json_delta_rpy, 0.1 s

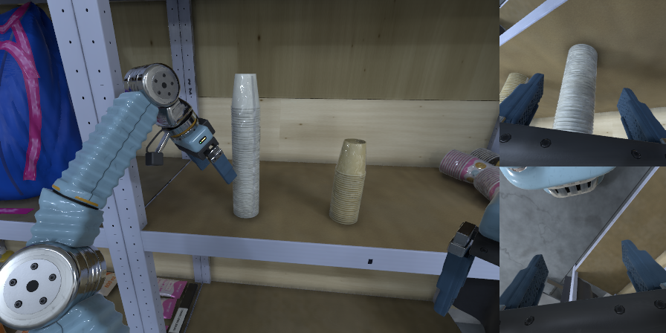R 309 47 145, 0 0 -100, 0 100 0, 94. L 301 544 151, 54 4 -84, -7 100 0, 94. Camera 29 75 367, 58 73 -36, 78 -62 0

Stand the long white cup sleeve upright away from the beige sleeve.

{"left": {"position": {"x": -4.9, "y": -0.5, "z": -2.7}, "rotation": {"roll": 0.0, "pitch": 1.5, "yaw": 0.0}}}
